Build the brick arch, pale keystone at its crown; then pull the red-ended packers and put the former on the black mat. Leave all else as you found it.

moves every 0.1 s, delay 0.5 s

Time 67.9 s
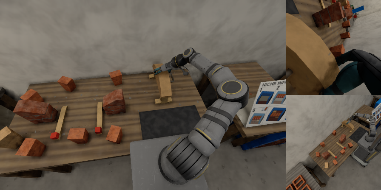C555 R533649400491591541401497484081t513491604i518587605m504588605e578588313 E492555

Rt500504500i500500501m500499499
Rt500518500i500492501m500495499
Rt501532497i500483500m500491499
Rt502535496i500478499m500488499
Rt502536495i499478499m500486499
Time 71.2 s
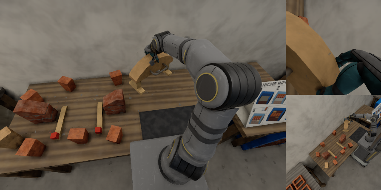C555 R513610392533591526439499579062t513503605i518577606m503577605e538547288 E492555

R490479497501517500500
R494486498501511500500
hold
R499496499500502500500
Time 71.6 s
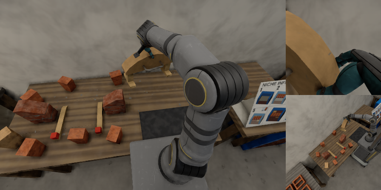C555 R508600390539591516466498594062t513503605i518577606m503577605e534547289 E492555

R500497499
hold
hold
B500502500
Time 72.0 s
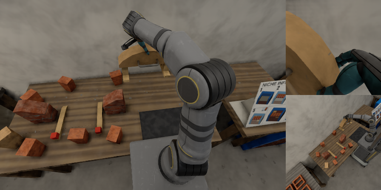C555 R505595389541591509484497599062t513503605i518577606m503577605e531548291 E492555

B498508500
B496516500
B494525500
B492534500
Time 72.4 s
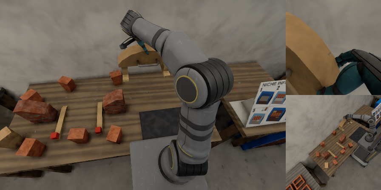C555 R504595389542591509485498599062t513503605i518577606m503577605e531548291 E492555

B490541500
B488548500
B487554500
B486559500
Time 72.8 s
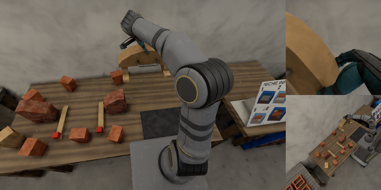C555 R504595389541591509485498599062t513503605i518577606m503577605e531548291 E492555

B485563500
R500497499 B484566500
B483568500
B483568500
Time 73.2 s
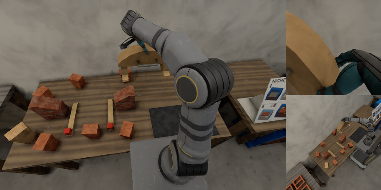C555 R504595389541591509485498599062t513503605i518577606m503577605e528548290 E492555

B484567500
B484566500
B485563500
B486559500
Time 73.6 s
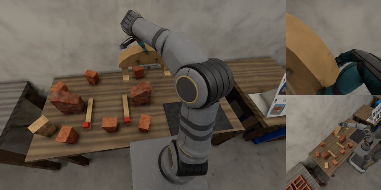C555 R504595389541591509485498599062t513503605i518577606m503577605e531548291 E492555

B487554500
B488548500
B490540500
R502497500 B492533500
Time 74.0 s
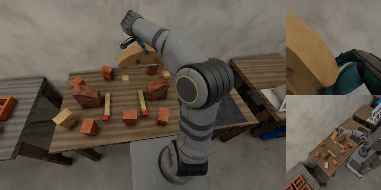C555 R505595389541591509485498599062t513503605i518577606m503577605e531548291 E492555

B494525500
Rt501536494i498478499m501486498 B496516500
B498507500
hold
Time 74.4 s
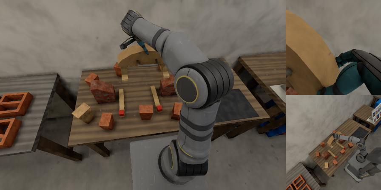C555 R505595389542591509485498599062t513503605i518577606m503577605e530548291 E492555

hold
hold
hold
R500510499
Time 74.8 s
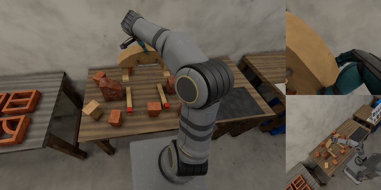C555 R505595389542591509485498599062t513503605i518577606m504577605e532548291 E492555

R501524500
R500542500
R500553500
R500561499
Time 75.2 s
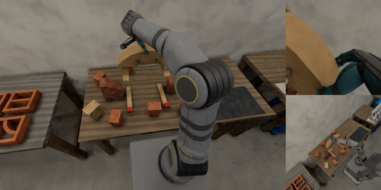C555 R505595389542591509485498599062t514503605i518577606m504577605e531548291 E492555

R500564499
R499563499
R499560499
R500550499
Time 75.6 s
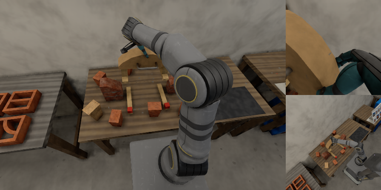C555 R504604389542591509485498599062t514503605i518577606m504577605e531549293 E492555

R500538498
R500521498
hold
R500500499
